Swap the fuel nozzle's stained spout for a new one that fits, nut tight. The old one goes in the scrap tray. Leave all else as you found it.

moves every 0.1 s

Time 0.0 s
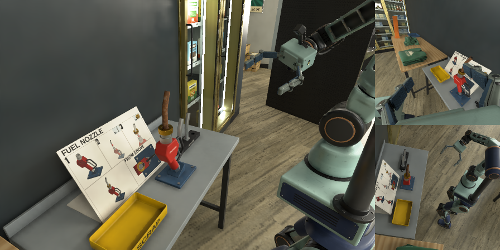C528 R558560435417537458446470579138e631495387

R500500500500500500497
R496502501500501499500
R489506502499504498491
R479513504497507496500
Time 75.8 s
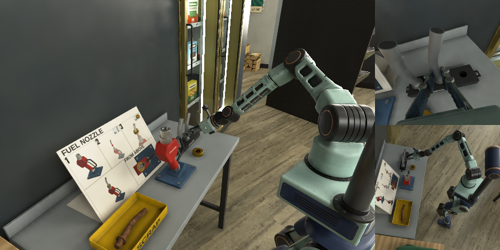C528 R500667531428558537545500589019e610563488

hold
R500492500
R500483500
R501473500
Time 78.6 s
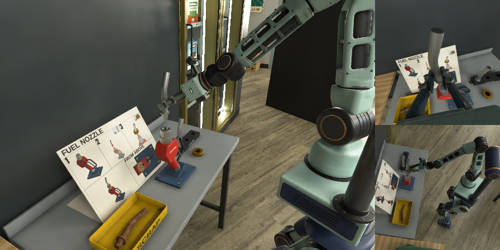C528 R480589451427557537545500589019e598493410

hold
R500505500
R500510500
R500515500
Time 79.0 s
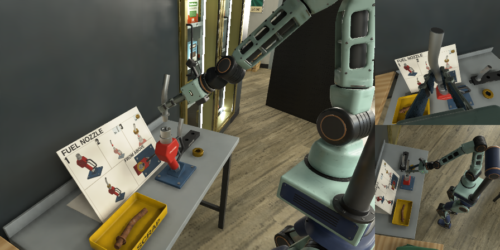C528 R480592451427557537545500589019e597493412

R500517500
R500515499
R500510499500501500500
R501505500
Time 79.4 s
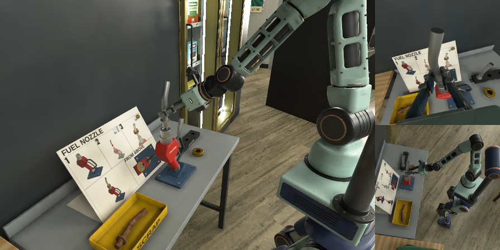C528 R480597451427557537545500589019e594495418

hold
hold
R500500500
hold
R500503500500500499500
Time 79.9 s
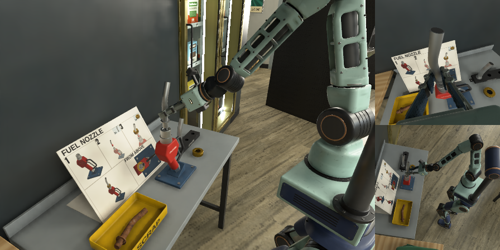C528 R480598451427557538546500589019e593495419

R500505500
R500505500500499499500
R500505499
R500506499
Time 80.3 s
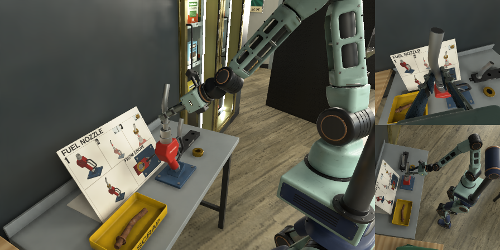C528 R480600451428558537545499589019e592496420

R500506499
R500506500
R500505500
R500505500
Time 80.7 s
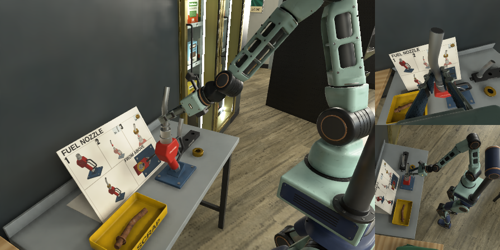C528 R480603451428558537545499589019e590497423

R500505500
R500506500
R500506500
R500504500
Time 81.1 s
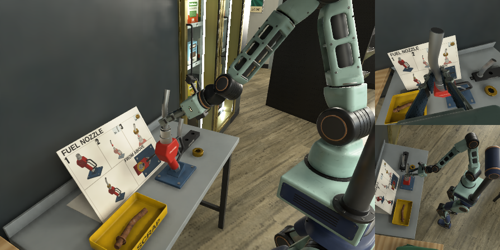C528 R480605451428558537545499589019e589498426

R500503500
R500503500
R500503500
R500503500
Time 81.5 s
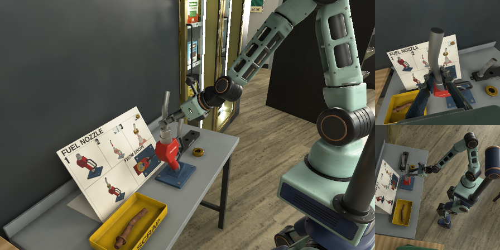C528 R480606451427558537545499589019e588499427

R501504500
R500500500
hold
hold
